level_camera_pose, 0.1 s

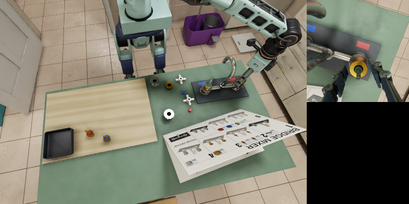R 443 666 414, 0 100 0, 74 0 67, 53. Base. Camera 1639, 1 92 40, 100 -1 0
R611666354500600500574500567053 B500500500

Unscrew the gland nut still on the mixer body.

R611666354500600500574500567048
